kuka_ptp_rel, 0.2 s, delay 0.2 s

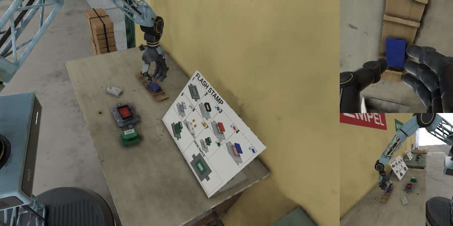R joints -47 55 -8 82 0 48 17, 653 481 874, 2 -14 -99, 91 42 -4, 29, tips 0 -27 176, 30 25 178, 0 25 178, -30 25 178. Torso joints 555. Base. Camera 423 -394 1616, 24 62 -75, 96 -28 8

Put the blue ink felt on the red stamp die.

PTP_REL {A1 -0.04, A2 -0.06, A3 -0.02, A4 0.08, A5 -0.01, A6 -0.04, A7 0.03}
GRIP(29.3)
